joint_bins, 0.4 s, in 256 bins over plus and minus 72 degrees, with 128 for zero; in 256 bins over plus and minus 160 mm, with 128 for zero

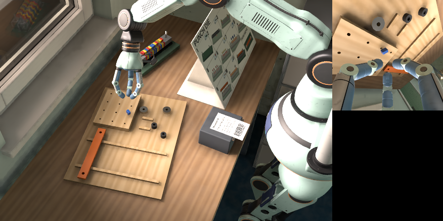R joints 2 59 71 36 63 -132, 583 106 104, -15 53 -83, -26 79 55, 21, tips 0 -19 147, 16 9 146, -16 9 147. Torso joints 322. Base. Camera 85 963 1149, 25 -61 -75, -92 -40 1

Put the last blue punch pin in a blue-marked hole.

114 121 139 97 104 116 36 128 128 128 128 128 128 128 128 128 128 128 128 128
